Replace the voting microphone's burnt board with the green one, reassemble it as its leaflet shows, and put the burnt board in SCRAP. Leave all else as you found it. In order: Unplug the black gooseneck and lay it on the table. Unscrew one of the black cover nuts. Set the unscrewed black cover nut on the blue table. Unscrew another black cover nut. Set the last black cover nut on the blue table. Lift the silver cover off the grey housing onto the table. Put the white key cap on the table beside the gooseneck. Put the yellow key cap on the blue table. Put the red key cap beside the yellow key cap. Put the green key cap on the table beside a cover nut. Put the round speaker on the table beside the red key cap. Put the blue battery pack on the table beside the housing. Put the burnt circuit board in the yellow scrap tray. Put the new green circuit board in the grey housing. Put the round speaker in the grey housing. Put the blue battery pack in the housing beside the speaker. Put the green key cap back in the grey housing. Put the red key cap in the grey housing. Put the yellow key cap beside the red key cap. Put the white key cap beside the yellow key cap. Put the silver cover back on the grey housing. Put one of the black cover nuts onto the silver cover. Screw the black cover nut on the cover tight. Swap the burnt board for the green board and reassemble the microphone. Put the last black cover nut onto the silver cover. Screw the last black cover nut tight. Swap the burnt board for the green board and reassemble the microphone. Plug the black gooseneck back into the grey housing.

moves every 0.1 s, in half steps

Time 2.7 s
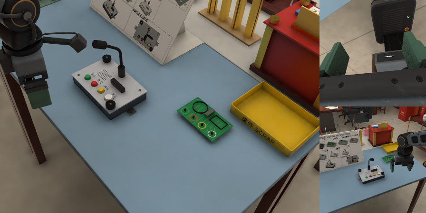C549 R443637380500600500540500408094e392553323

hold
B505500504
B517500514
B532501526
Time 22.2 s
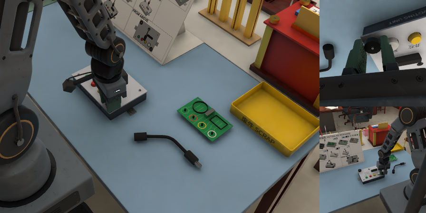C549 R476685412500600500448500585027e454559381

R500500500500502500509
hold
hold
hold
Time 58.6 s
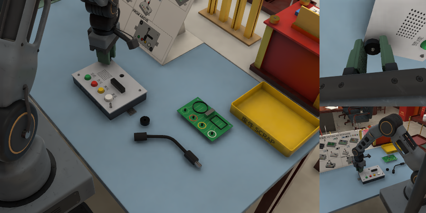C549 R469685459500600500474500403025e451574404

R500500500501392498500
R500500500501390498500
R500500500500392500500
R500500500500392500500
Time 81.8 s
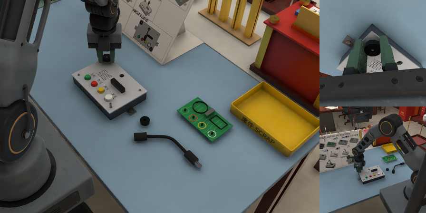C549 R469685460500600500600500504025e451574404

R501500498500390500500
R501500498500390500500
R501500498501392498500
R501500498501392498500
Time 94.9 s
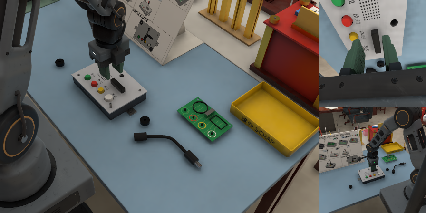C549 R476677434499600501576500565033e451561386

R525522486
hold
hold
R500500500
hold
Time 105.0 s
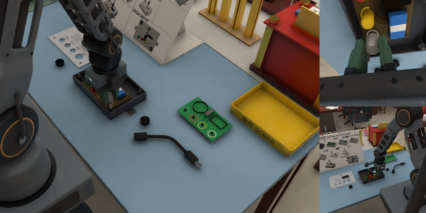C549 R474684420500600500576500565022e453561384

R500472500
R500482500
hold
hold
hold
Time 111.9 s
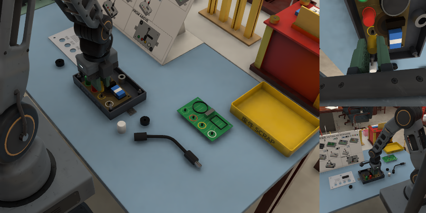C549 R467681427500600500576500565016e449560385

R491488490
R478480479
R458484458
R445498443
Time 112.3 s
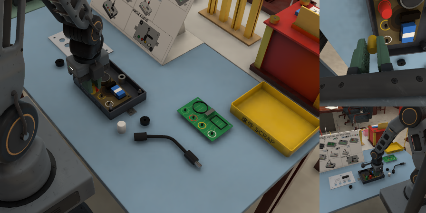C549 R461678420500600500576500565016e445557380

R448522446
R462544460
R480552480
R494548493
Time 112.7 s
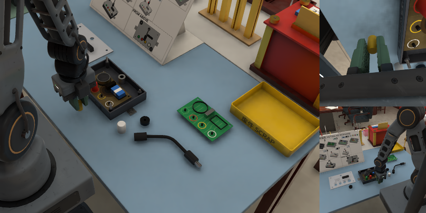C549 R454687413500600500576500565016e444558382

R498536499
R500524500
hold
R500504500
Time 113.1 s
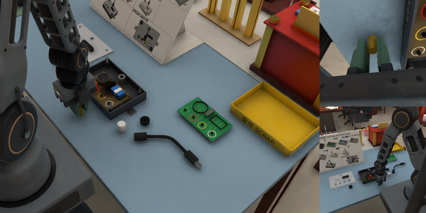C549 R454691413500600500576500565016e446561388

hold
hold
R500504500500500500516
hold
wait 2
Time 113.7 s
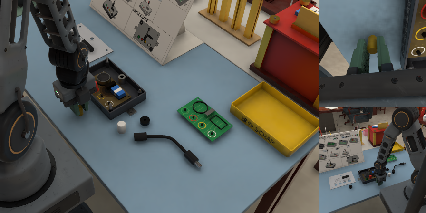C549 R454691413500600500576500565021e446561388

hold
hold
hold
hold
R502492501
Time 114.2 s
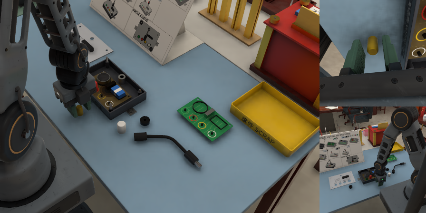C549 R454692413500600500576500565032e446561388

R502478501
R501462503
R503446510
R510448530
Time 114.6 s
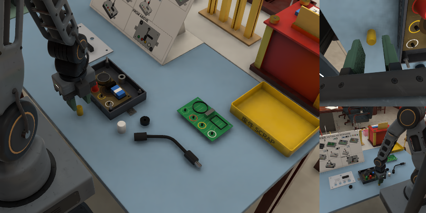C549 R454684414500600500576500565032e443557380

R524464556
R530482573
R529494575
R524506561
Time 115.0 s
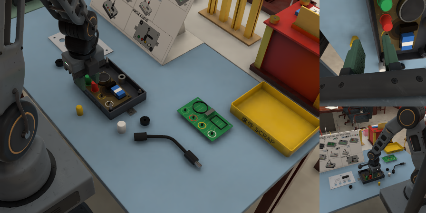C549 R459679426500600500576500565032e445559383

R517516539
R508516518
R502508505
hold
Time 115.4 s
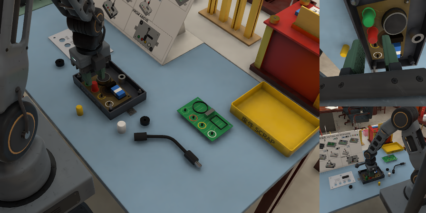C549 R462681434500600500576500565032e447562389

R500500500
hold
R500506500
R501518498
R501526498
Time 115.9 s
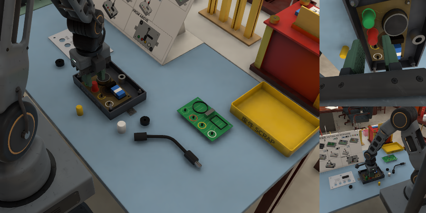C549 R462683434500600500576500565032e447562390

R500528500
R500522500
hold
hold
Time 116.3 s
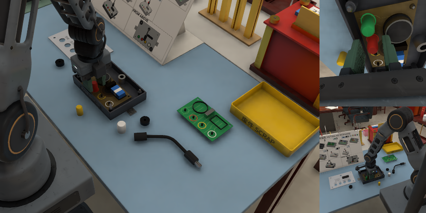C549 R462688433500600500576500565032e448565393

R500500500500500500468
R500500500
hold
hold
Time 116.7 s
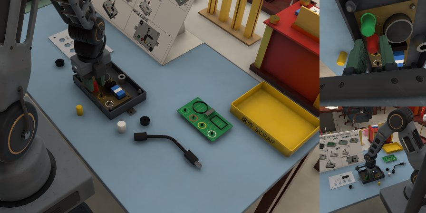C549 R462688433500600500576500565021e448565393

hold
hold
R500498500
R500488500
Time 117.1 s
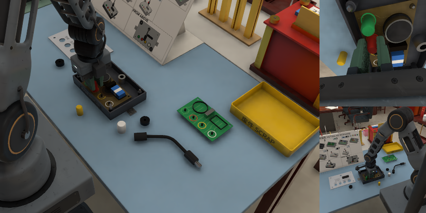C549 R462687433500600500576500565016e448565393

R500476500
R500470500
R500472500
R500484500
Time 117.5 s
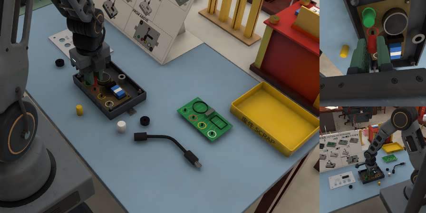C549 R462682433500600500576500565016e447562389

R500494500
hold
hold
R490490492
R477480483
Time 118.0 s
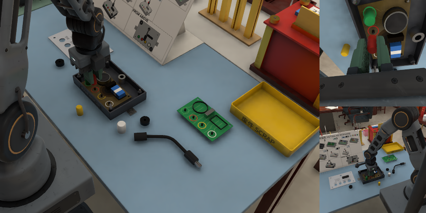C549 R461680433500600500576500565016e446561387

R451482466
R432498455
R437522457
R455544468
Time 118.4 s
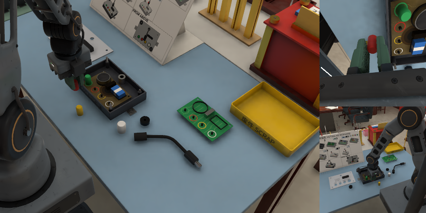C549 R449680424501600500576499565016e440557382

R477554483
R491550495
R498536499
R500522500
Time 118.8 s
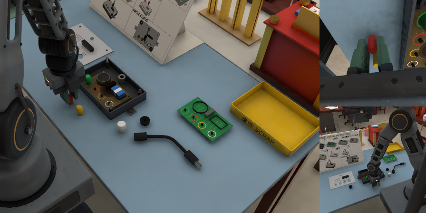C549 R446690422500600500576500565016e440562391

R502510501
hold
hold
R500504500500500500516
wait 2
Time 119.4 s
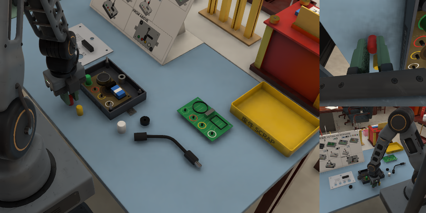C549 R446691422500600500576500565016e441563392

hold
R502504501
hold
R500492500
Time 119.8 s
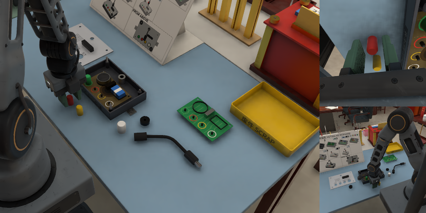C549 R446692422500600500576500565032e441563392

R500478500
R502462501
R504448506
R515450523
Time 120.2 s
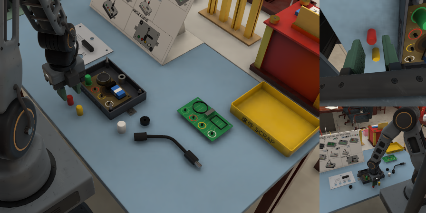C549 R446684423500600500576500565032e440559385

R531462548
R540480564
R540494564
R531506553
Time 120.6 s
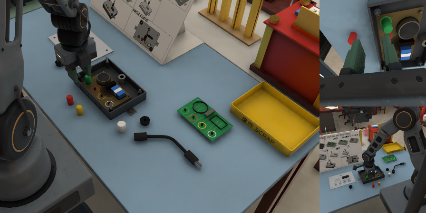C549 R454679435500600500576501565032e442560387

R520516533
R509516516
hold
hold
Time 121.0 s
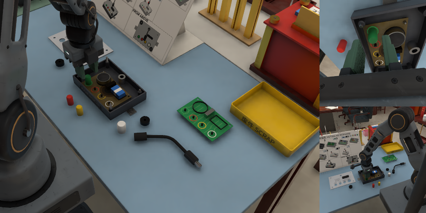C549 R457681440500600500576500565032e444563392

hold
hold
R500512500
R500524500
R502528501
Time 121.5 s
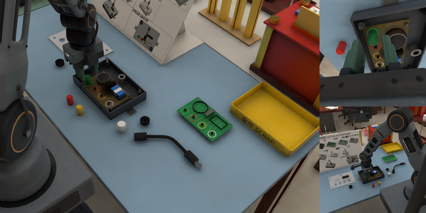C549 R457684440500600500576500565032e445564394

R501526498
R501516498
R500506500
hold
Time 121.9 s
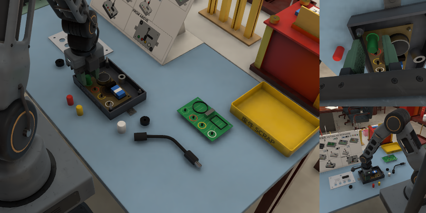C549 R457687440500600500576500565032e445566396

R500500500501500498468
hold
hold
hold
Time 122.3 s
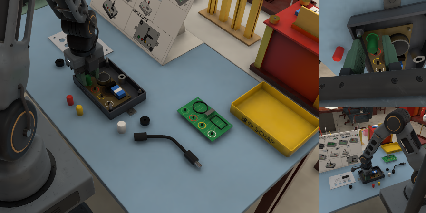C549 R457688440501600500576499565029e445566396

hold
hold
hold
hold
R500498500
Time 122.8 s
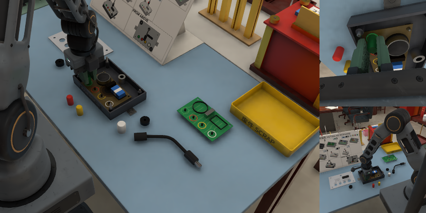C549 R457687440501600500576499565016e445566396

R500488500
R500476500
R500470500
R500472500
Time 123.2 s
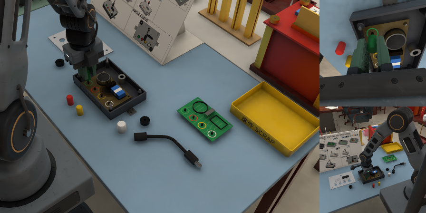C549 R457682440501600500576499565016e444564393

R500482500
hold
R500500500
hold
R500498500
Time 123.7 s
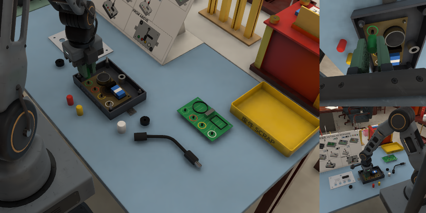C549 R457681440501600500576499565016e444563391

R494488504
R485478511
R462478526
R444486541499498502500
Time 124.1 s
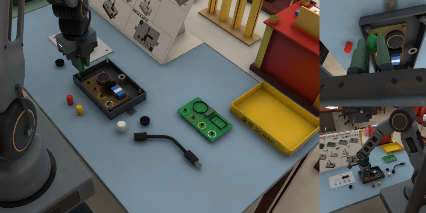C549 R451677444501600500576499565016e442562390

R434500550
R435516548
R456538532
R480556514
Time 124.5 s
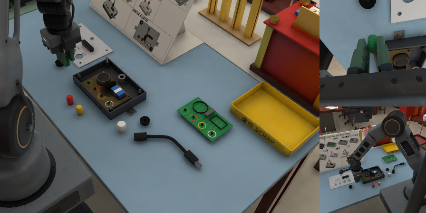C549 R439682452500600499575500566016e436567398

R496554505
R500540500
R501528498
R501520498
